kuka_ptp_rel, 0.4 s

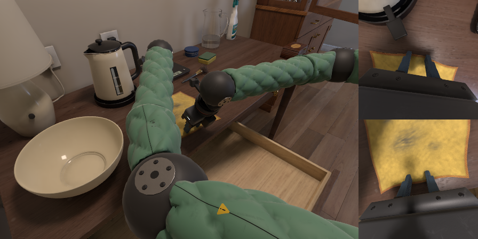R joints 73 20 -80 98 49 -92 79, 826 71 777, 42 -4 -91, -9 -100 0, 35. L joints 79 17 -79 60 67 -79 37, 1049 48 776, 26 -3 -97, -10 -100 0, 35. Torso joints 530. Camera 488 441 1228, 56 -52 -64, -69 -72 -2

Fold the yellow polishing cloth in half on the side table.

R: PTP_REL {A1 -0.06, A2 -0.01, A3 -0.01, A4 -0.03, A5 -0.14, A6 0.15, A7 0.05}
R: GRIP(22.6)
L: PTP_REL {A1 -0.04, A2 -0.16, A3 -0.01, A4 -0.27, A5 -0.04, A6 0.08, A7 -0.10}
L: GRIP(25.9)
